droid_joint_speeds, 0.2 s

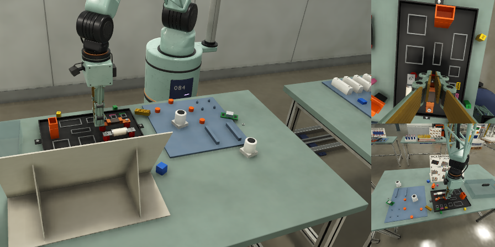R joints 44 35 108 0 37 48, 555 -505 856, 0 0 -100, -100 3 0, 9. Torso joints 5. Base. Camera 1671 -719 1617, -74 37 -56, 38 92 10

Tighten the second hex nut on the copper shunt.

[0.01, -0.01, 0.03, 0.01, -0.03, 0.88, 1.00, 0.000, 0.000, 0.000, 0.00]
